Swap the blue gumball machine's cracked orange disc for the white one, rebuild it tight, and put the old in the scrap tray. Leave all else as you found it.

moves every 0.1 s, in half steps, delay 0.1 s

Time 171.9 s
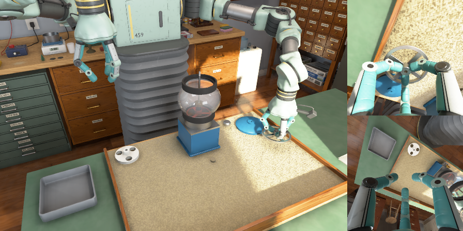C534 R454567400500600500593500537036t500474647i522513647m478513647e390524425 L589645430500600500486500401016t500517632i513493632m487492632e599562497

L499532504
L500524503
L500516503
hold
hold
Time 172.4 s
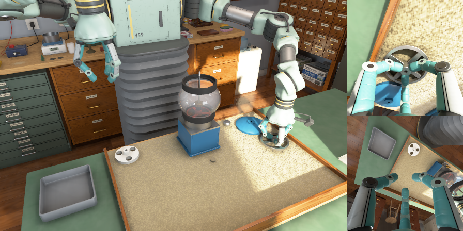C534 R454567400500600500593500537036t500474647i522513647m478513647e390524425 L589652430500600500486500401016t500517632i513493632m487492632e598566496

hold
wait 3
L496496501
hold
hold
hold
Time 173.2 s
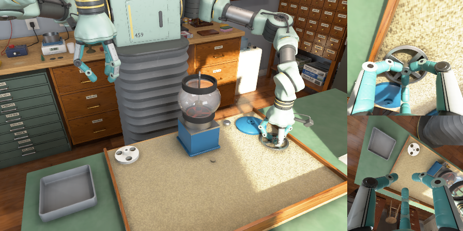C534 R454567400500600500593500537036t500474647i522513647m478513647e390524425 L588652430500600500486500401016t500517632i513493632m487492632e598567496

hold
Lt500496497i494505495m506503496
L499498504t500500501i499500500m501500500
Lt500502500i501499500m499499500
L499496504t500503500i502498500m497499500
L500486503t500504499i503498499m497498499
L500470503500502500500t500508500i508495500m492496500
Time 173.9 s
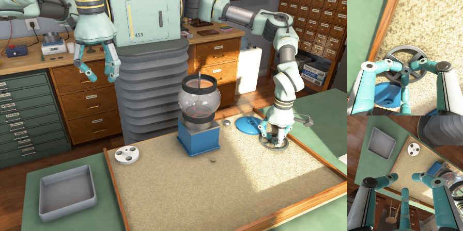C534 R454567400500600500593500537036t500474647i522513647m478513647e390524425 L588652430500600500486500401020t500520632i514492633m485491632e598567496

L500442503500504500500t500511500i512493500m488493500
L500414500500506500500t500509501
L500386503500506500500t500505500
L499368501500508500500
L497358503500508500500
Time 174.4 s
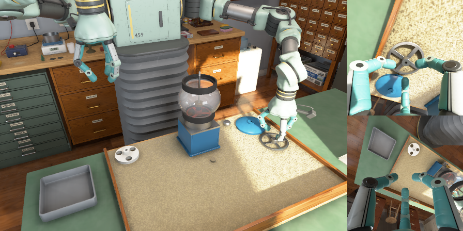C534 R454567400500600500593500537036t500474647i522513647m478513647e390524425 L589641430500600500483500401046t500532633i526485632m473485632e600560497

L496356501500510500500i501500500
L496354501500510500500
L493352501501510499500
L491352503501510499500
L484354504503510500500
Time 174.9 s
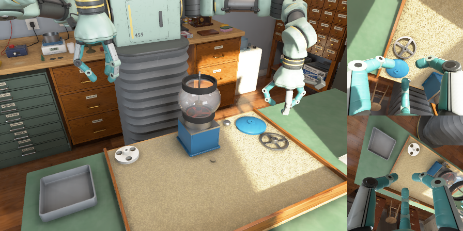C534 R454567400500600500593500537036t500474647i522513647m478513647e390524425 L588614430500600499477499403048t500532632i527484632m472484632e602545500

L474356505501510501500
L462358506500510500500
L442366506500512500500
L422378506500514500500
L401400507500514500500
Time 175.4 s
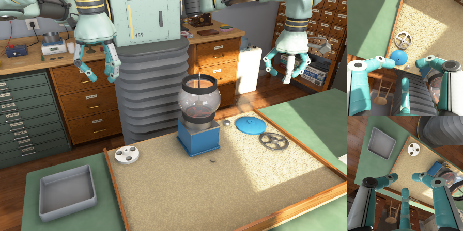C534 R454567400500600500593500537036t500474647i522513647m478513647e390524425 L583587431500600500471500404048t500532632i527484632m472484632e599530500

L382424508500514500500
L368450508500512500500
L358472506501512501500
L356486506501510501500
L356492506501510501500
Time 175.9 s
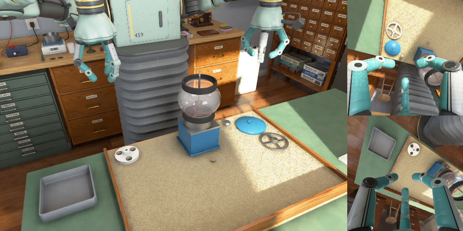C534 R454567400500600500593500537036t500474647i522513647m478513647e390524425 L562572432500600500462500407048t500532632i527484632m472484632e593521495

L356496506500510500500
L356498506500510500500
L360500508500510500500
L371500508500510500500
L394500508
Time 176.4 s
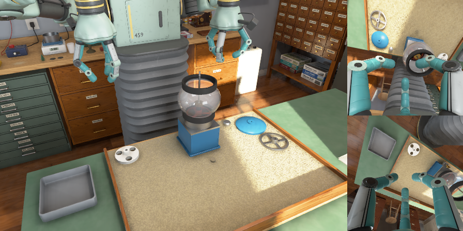C534 R454567400500600500593500537036t500474647i522513647m478513647e390524425 L534572432501600500456500410048t500532632i527484632m472484632e582519483

L422500506499506501500
L452498505
hold
hold
L500498503501500501500
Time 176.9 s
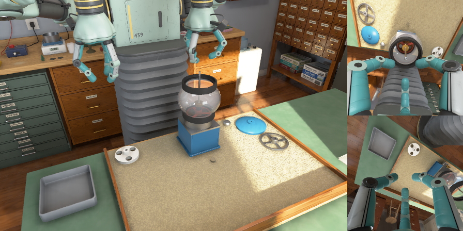C534 R454567400500600500593500537036t500474647i522513647m478513647e390524425 L518572433500600500452500412048t500532632i527484632m472484632e574519476

hold
hold
hold
hold
hold
L501498504
